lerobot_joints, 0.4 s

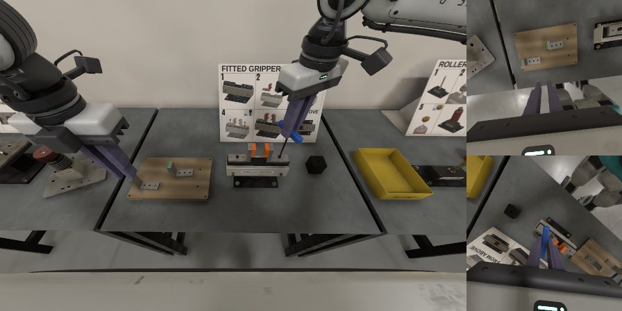R joints 113 36 -99 100 -71 91 34, 449 -150 1077, 0 0 -100, -48 88 0, 15. L joints 99 63 -80 129 -75 102 -113, 334 247 1058, 0 0 -100, -1 -100 0, 16. Torso joints 399. Base. Head 0 52. Camera 145 0 1361, 62 0 -79, 0 -100 0
{"right_j1.pos": 112.9, "right_j2.pos": 36.1, "right_j3.pos": -99.4, "right_j4.pos": 99.9, "right_j5.pos": -71.2, "right_j6.pos": 91.0, "right_j7.pos": 33.9, "right_grip.pos": 12, "left_j1.pos": 99.3, "left_j2.pos": 63.4, "left_j3.pos": -79.9, "left_j4.pos": 129.0, "left_j5.pos": -74.9, "left_j6.pos": 101.6, "left_j7.pos": -113.1, "left_grip.pos": 12, "t1.pos": 398.7, "forward.pos": 0.0, "left.pos": 0.0, "turn_left.pos": 0.0, "pan.pos": -0.1, "tilt.pos": 52.0}

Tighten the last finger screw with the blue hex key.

{"right_j1.pos": 109.3, "right_j2.pos": 36.3, "right_j3.pos": -95.2, "right_j4.pos": 99.8, "right_j5.pos": -73.6, "right_j6.pos": 93.6, "right_j7.pos": -16.5, "right_grip.pos": 4, "left_j1.pos": 99.0, "left_j2.pos": 63.5, "left_j3.pos": -80.0, "left_j4.pos": 129.1, "left_j5.pos": -75.2, "left_j6.pos": 101.4, "left_j7.pos": -113.1, "left_grip.pos": 12, "t1.pos": 400.6, "forward.pos": 0.0, "left.pos": 0.0, "turn_left.pos": 0.0, "pan.pos": -0.1, "tilt.pos": 51.9}
